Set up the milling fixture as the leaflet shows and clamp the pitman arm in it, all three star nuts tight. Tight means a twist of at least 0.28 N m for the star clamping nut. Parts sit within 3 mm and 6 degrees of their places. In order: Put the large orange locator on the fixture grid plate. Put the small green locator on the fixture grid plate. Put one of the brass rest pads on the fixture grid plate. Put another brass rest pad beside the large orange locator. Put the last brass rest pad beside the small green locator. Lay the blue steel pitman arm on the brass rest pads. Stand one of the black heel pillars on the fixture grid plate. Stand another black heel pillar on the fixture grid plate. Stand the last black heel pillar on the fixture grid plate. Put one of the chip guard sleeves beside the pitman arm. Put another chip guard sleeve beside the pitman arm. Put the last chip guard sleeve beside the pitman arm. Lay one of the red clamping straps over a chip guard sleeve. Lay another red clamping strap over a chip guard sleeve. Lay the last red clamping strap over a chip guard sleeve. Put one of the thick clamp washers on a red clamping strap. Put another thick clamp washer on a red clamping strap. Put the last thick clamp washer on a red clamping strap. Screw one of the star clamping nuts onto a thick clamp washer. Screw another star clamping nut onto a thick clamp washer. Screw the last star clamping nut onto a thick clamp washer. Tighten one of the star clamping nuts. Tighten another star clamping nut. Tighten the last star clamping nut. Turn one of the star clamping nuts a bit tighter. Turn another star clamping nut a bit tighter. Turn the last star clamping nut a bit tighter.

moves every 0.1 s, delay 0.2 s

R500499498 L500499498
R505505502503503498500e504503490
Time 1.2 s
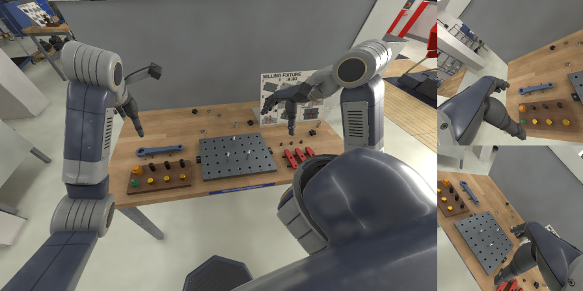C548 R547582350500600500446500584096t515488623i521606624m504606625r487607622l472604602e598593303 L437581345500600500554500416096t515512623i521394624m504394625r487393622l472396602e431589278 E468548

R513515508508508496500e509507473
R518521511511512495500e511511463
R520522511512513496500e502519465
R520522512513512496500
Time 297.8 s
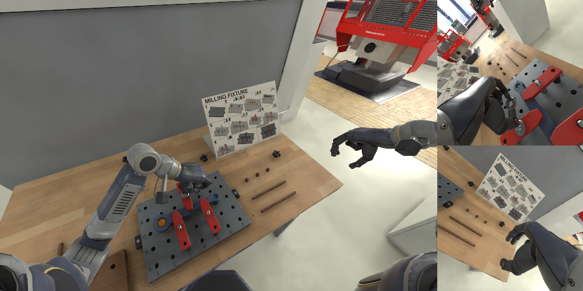C545 R600597332500600500455500589041t515519624i524574625m507575626r490540566l479539560e617600257 L484628316500600501405500469013t517473607i518435608m506456564r490458558l478459552e418624266 E500546

L511513478499504500500e510511482
L506516489500503499500e508510481
L502509496
hold
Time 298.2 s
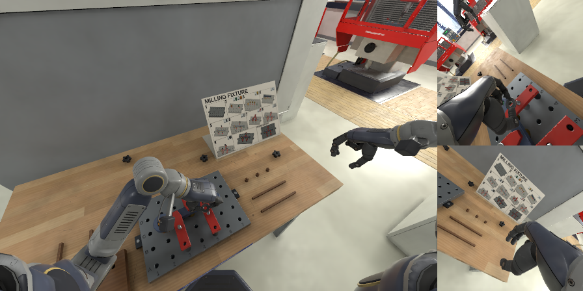C545 R600597333499600500455500589041t515519624i524574625m507575626r490540566l479539560e617600257 L492630303500600500403500477013t517473607i518435608m506456564r490458558l478459552e422628260 E500546

hold
hold
hold
hold
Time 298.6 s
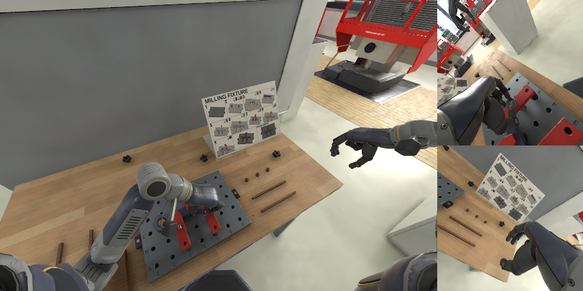C545 R600597332500600500455500589041t515519624i524574625m507575626r490540566l479539560e617600257 L492632303500600500403500478013t517473607i518435608m506456564r490458558l478459552e422628259 E500546

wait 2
L500497499498500500500
L501496499497500500500
L501498500498500500500
L500501500
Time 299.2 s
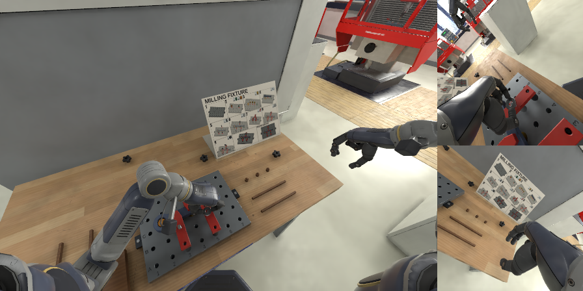C545 R600597333500600500455500589041t515519624i524574625m507575626r490540566l479539560e617600257 L493631303500600498403500478013t517473607i518435608m506456564r490458558l478459552e421627262 E500546

L500502499
L500503499
L500503500
L500504501
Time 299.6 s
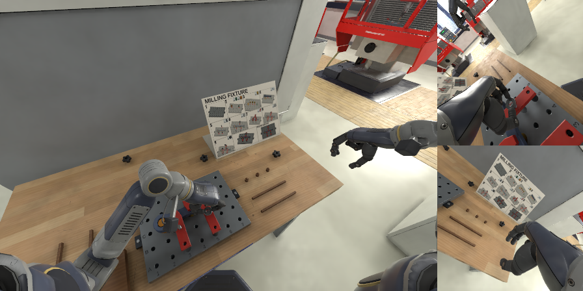C545 R600597332500600500455500589041t515519624i524574625m507575626r490540566l479539560e617600257 L493632303500600497403499478013t517473607i518435608m506456564r490458558l478459552e422627261 E500546

L500505501
L499505500
L499505498
L500507498
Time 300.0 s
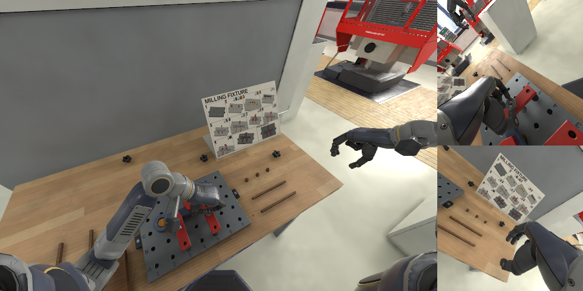C545 R600597332500600500455500589041t515519624i524574625m507575626r490540566l479539560e617600257 L493634304500600497403499477013t517473607i518435608m506456564r490458558l478459552e422628260 E500546

L500507498
L500506499
hold
hold
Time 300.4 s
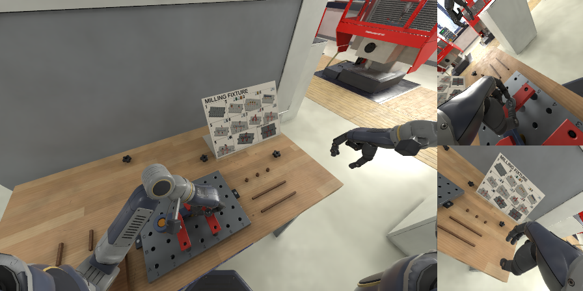C545 R600597332500600500455500589041t515519624i524574625m507575626r490540566l479539560e617600257 L493637304500600497403499477013t517473607i518435608m506456564r490458558l478459552e424629257 E500546

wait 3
Lt500499499i500502500
L500499498t500500499i500501500
L500498498t500502500i500498500
L500498498t500503500i500497499
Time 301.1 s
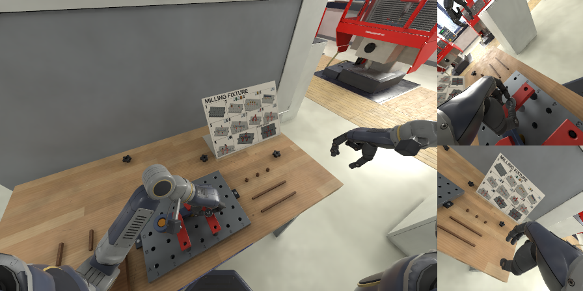C545 R600597332500600500455500589041t515519624i524574625m507575626r490540566l479539560e617600257 L493637304500600497403499477013t517473607i518435608m506456564r490458558l478459552e424629257 E500546

L499498499t500504501i500495500
L498496499t499506500i499493500m500501503r500500502l500500502
L499488499m500500506r500500504l500501504
L496481500t500502499m500500506r500501503l500501503
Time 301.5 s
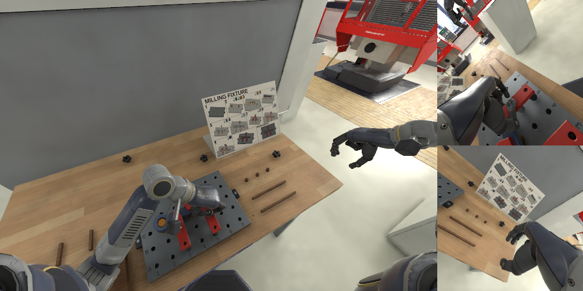C545 R600597332499600500455500589041t515519624i524574625m507575626r490540566l479539560e617600257 L493636304500600497403500478018t517477607i518431607m506456564r490458558l478459552e423629258 E500546

L482485502500499500500m500500506r500500502l501502503
L466493503500497500500r500500502l501501504
L456502504500496500500m500500503r500500502
L452509505500496500500r500500502
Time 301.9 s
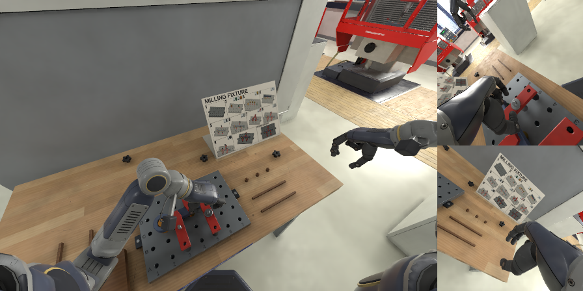C545 R600597332499600500455500589041t515519624i524574625m507575626r490540566l479539560e617600257 L488630304500600498403499476024t517480607i517427608m506456572r490459561l478461556e420627259 E500546

L451510506500496500500r500500502l500500501e499504472
L450508507500496500500r500500502e495500479
L451508511500496501500e492498487
L452509515501495501500r500501501e489496494
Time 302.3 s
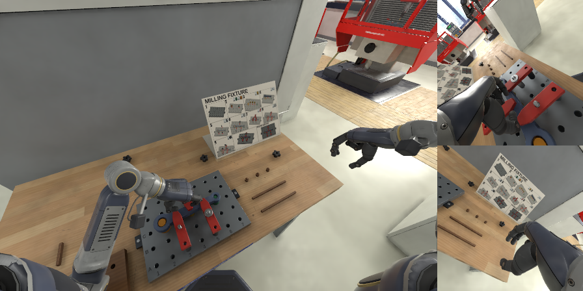C545 R600597333499600500455500589041t515519624i524574625m507575626r490540566l479539560e617600257 L468633307501600498405500470024t517480606i517427608m506456574r490459564l479461559e420629247 E500546

L452511517500495501500r500501501
L454513520500496501500
L457513524501496500500
L461511528501495500500
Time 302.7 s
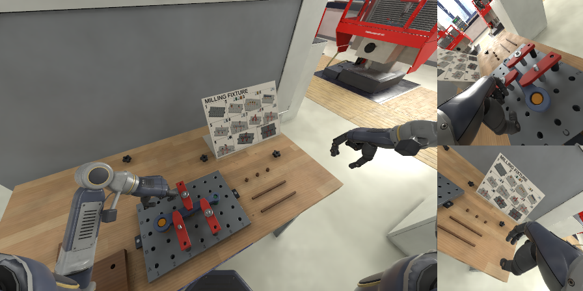C545 R600597333500600500455500589041t515519624i524574625m507575626r490540566l479539560e617599257 L447637314500600498407500463024t517480606i517427608m506456574r490460566l479461559e415627245 E500546

L463510531501495501500
L464510532501496501500
L465510532501496500500
L469510530501496500500e484484518
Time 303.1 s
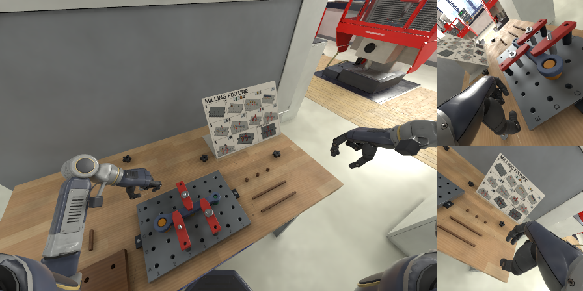C545 R600597333500600500455500589041t515519624i524574625m507575626r490540566l479539560e617599257 L429642326500600499410500457024t517480606i517427608m506456574r490460566l479461559e407622251 E500546

L478513522501497501500
L486516512
L494511504
hold
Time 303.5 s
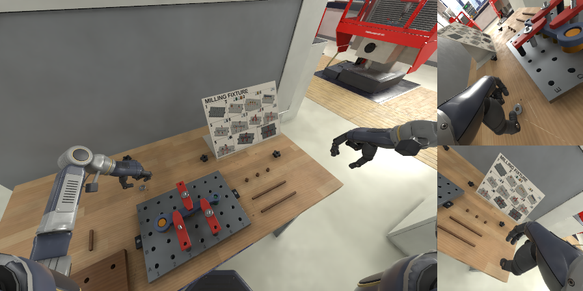C545 R600597332500600500455500589041t515519624i524574625m507575626r490540566l479539560e618600257 L418648338500600499412500453024t517480606i517427608m506456574r490460566l479461559e403617257 E500546

L501500499500499500500
hold
L500499499
hold
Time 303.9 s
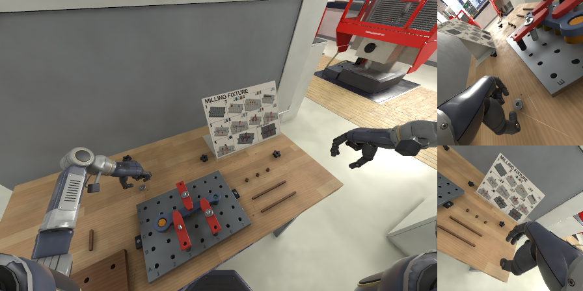C545 R600597332500600500455500589041t515519624i524574625m507575626r490540566l479539560e617600257 L417650339500600499412500453024t517480606i517427608m506456574r490460566l479461559e403617257 E500546

hold
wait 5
L501504499
L501509498501501500500
L502512498
